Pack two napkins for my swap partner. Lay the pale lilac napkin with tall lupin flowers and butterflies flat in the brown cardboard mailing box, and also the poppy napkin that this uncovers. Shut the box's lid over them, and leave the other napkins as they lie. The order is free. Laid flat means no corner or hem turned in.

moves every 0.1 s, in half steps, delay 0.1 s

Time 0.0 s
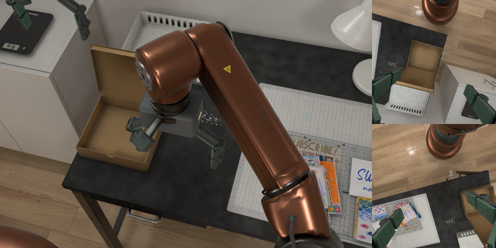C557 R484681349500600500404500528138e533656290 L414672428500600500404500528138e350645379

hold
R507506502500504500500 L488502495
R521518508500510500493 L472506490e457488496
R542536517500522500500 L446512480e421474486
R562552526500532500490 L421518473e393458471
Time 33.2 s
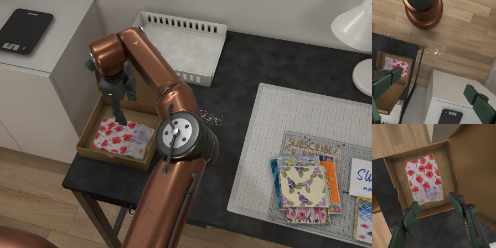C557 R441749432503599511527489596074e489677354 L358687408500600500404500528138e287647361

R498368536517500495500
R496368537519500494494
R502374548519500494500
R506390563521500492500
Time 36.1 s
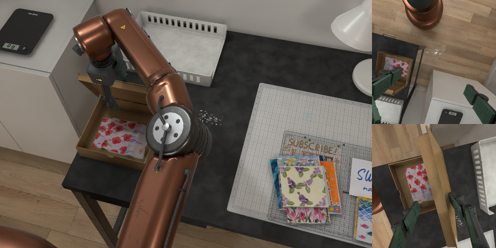C557 R437742431502599510527490596074e487673354 L358687409500600500404500528138e287647361

R482580439481500506500
R485584448487500504508
R486588454
R490584459e515526502
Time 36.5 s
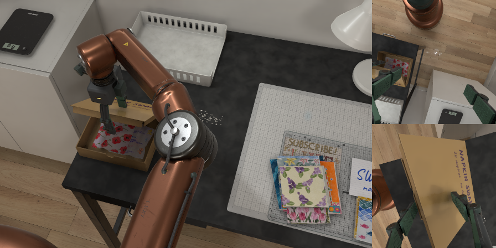C557 R433759420500600500527500596086e490680355 L358687408500600500404500528138e287647361

R490576465e515524500
R495568474
R495558483
R498548486
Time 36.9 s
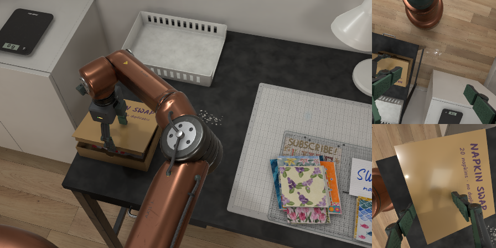C557 R432770416500600500527500596086e492685355 L358686408500600500404500528138e287647361

R497540488
R497534490
R498522494
hold
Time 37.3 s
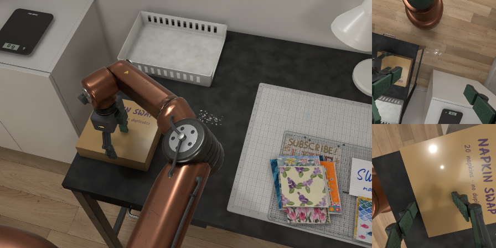C557 R432776414500600500527500596086e492688355 L358687408500600500404500528138e287647361

hold
hold
R501484498500500500504
R501466498500500500513
R500434500
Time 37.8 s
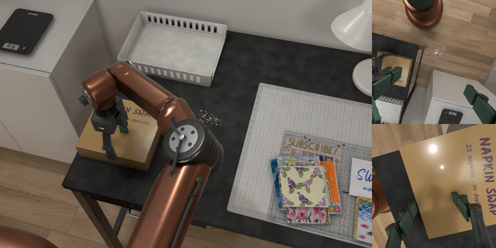C557 R432774414500600500527500596091e493687355 L358687409500600500404500528138e287647361

R500414500500500500516
R498402501
R499406498500500500503
R500424500
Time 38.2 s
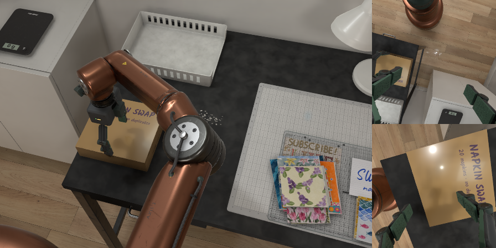C557 R432758414500600500527500596110e493679353 L358687408500600500404500528138e287647361

R499446498
R499470498
hold
hold
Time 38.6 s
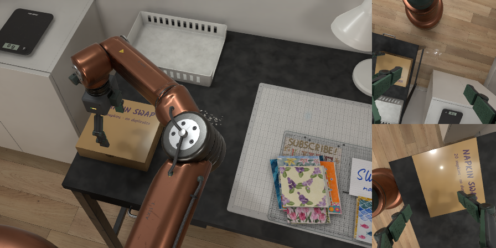C557 R432751414500600500527500596110e493676352 L358687408500600500404500528138e287647361

R500500500
hold
hold
hold
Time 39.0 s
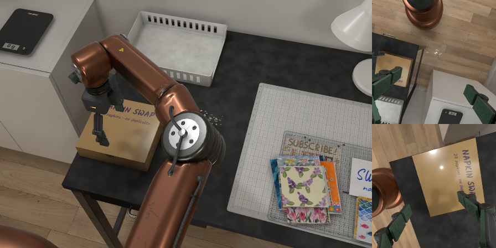C557 R432751414500600500527500596110e493676352 L358687408500600500404500528138e287647361

hold
hold
hold
hold
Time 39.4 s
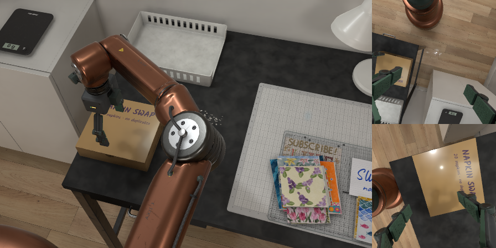C557 R432751414500600500527500596110e493676352 L358687408500600500404500528138e287647361

done
